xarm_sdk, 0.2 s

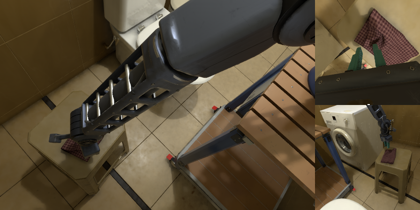R 606 595 577, 6 11 -99, 93 -37 2, 27. Camera 426 634 1330, 14 -41 -90, -71 -68 20
arm.set_servo_cartesian([605.5, 595.0, 576.5, 178.8, -7.0, 68.4])
arm.set_gripper_position(211)

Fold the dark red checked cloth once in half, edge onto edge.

arm.set_servo_cartesian([604.6, 608.6, 567.2, 180.3, -4.3, 57.4])
